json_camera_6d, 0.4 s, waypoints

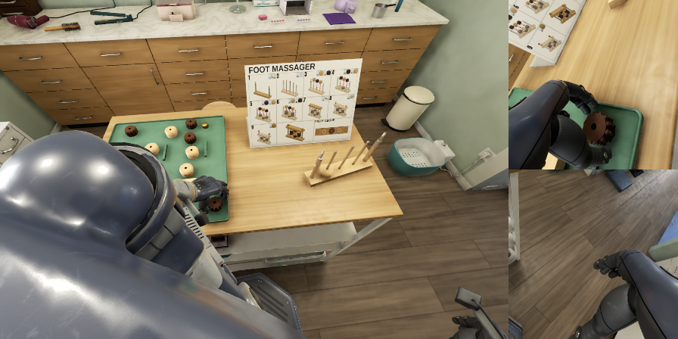R 410 356 433, -19 61 76, 91 -18 37, 96, tips 15 -12 123, 21 106 124, 4 106 125, -13 107 122, -28 104 102. L -128 108 661, 0 57 82, -64 63 -44, 58, tips 15 -11 125, 23 -86 126, 6 -84 125, -10 -40 66, -21 -39 59. Base. Head 33 56. Camera 1497, 0 -57 -83
{"right": {"position": [0.410, 0.356, 0.433], "rotation": [-0.363, -0.769, 0.527, 0.911, -0.175, 0.372], "gripper": 0.096, "thumb": [0.015, -0.012, 0.123], "index": [0.021, 0.106, 0.124], "middle": [0.004, 0.106, 0.125], "ring": [-0.013, 0.107, 0.122], "little": [-0.028, 0.104, 0.102]}, "left": {"position": [-0.128, 0.108, 0.661], "rotation": [0.765, 0.532, -0.363, -0.644, 0.629, -0.435], "gripper": 0.058, "thumb": [0.015, -0.011, 0.125], "index": [0.023, -0.086, 0.126], "middle": [0.006, -0.084, 0.125], "ring": [-0.010, -0.040, 0.066], "little": [-0.021, -0.039, 0.059]}, "base": [0.000, 0.000, 0.000], "head": [0.584, 0.970]}

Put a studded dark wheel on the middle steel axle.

{"right": {"position": [0.410, 0.356, 0.433], "rotation": [-0.363, -0.769, 0.526, 0.911, -0.175, 0.373], "gripper": 0.096, "thumb": [0.015, -0.012, 0.123], "index": [0.021, 0.106, 0.124], "middle": [0.004, 0.106, 0.125], "ring": [-0.013, 0.107, 0.122], "little": [-0.028, 0.104, 0.102]}, "left": {"position": [-0.128, 0.108, 0.661], "rotation": [0.765, 0.533, -0.362, -0.644, 0.629, -0.435], "gripper": 0.037, "thumb": [0.015, -0.020, 0.125], "index": [0.023, -0.072, 0.125], "middle": [0.006, -0.072, 0.125], "ring": [-0.010, -0.040, 0.067], "little": [-0.021, -0.038, 0.059]}, "base": [0.000, 0.000, -0.001], "head": [0.583, 0.969]}
